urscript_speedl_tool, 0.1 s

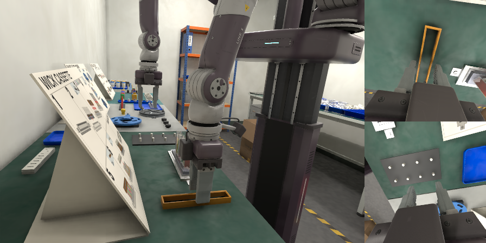R -121 143 809, 0 100 0, -97 0 -24, 44. L 53 256 420, 1 100 0, -24 0 97, 40. Base. Camera 284, 2 24 97, 100 -6 0

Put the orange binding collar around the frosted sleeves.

speedl(in_tool([0.000, 0.000, 0.000, 0.00, 0.00, 0.00]), a=5) # right
rq_move(136) # right
speedl(in_tool([0.001, 0.000, 0.030, 0.00, 0.04, 0.00]), a=5) # left
rq_move(148) # left
set_base([0.000, 0.000, 0.00])
